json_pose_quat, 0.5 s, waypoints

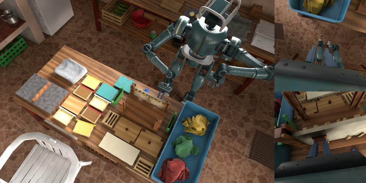R 566 -104 125, 71 0 -71, 0 -100 0, 15. L 341 200 272, 0 -1 -100, 0 -100 1, 30. Base. Camera 1331 18 1548, -45 -19 -88, -49 87 6
{"right": {"position": [0.566, -0.104, 0.125], "rotation": [0.002, -0.924, 0.001, -0.382], "gripper": 0.015}, "left": {"position": [0.341, 0.200, 0.272], "rotation": [0.004, 1.000, 0.001, 0.000], "gripper": 0.030}, "base": [0.000, 0.000, 0.000]}

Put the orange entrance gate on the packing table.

{"right": {"position": [0.543, -0.106, 0.126], "rotation": [0.039, -0.932, 0.095, -0.347], "gripper": 0.000}, "left": {"position": [0.341, 0.200, 0.271], "rotation": [0.004, 1.000, 0.000, 0.000]}}
